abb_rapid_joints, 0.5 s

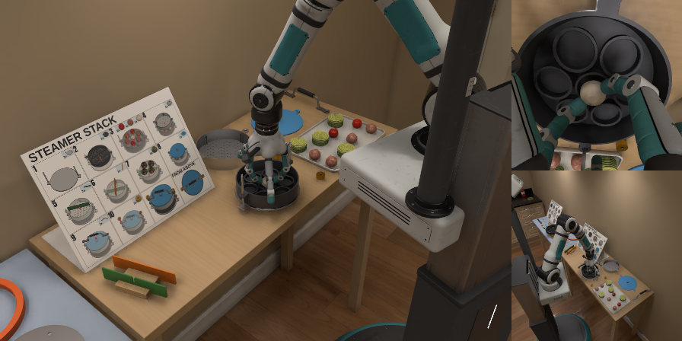R joints -33 31 124 0 26 63, 418 232 926, 0 0 -100, 87 -50 0, 158, tips 0 -119 127, 20 -6 147, 67 93 131, -68 93 131, -21 -6 146. Torso joints 774. Base. Camera -522 874 1763, 68 -44 -58, -55 -83 -2
MoveAbsJ [-32.9,30.6,123.5,-0.4,25.8,63.0], vmax, fine, tool0;
g_MoveTo 158.1;
Set_thumb [0.0,-118.6,126.8];
Set_index [19.9,-6.3,146.6];
Set_middle [67.4,92.9,130.9];
Set_ring [-67.5,92.8,130.9];
Set_little [-20.7,-5.9,146.4];
Set_torso [773.9];
Set_base [0.0,0.0,0.0];

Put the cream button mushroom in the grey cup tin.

MoveAbsJ [-33.0,30.8,123.6,-0.4,25.5,63.1], vmax, fine, tool0;
Set_thumb [0.0,-118.5,127.4];
Set_index [24.9,-8.3,146.6];
Set_middle [68.6,94.3,129.3];
Set_ring [-68.9,94.0,129.5];
Set_little [-25.8,-7.9,146.4];
Set_base [-0.1,0.1,0.0];
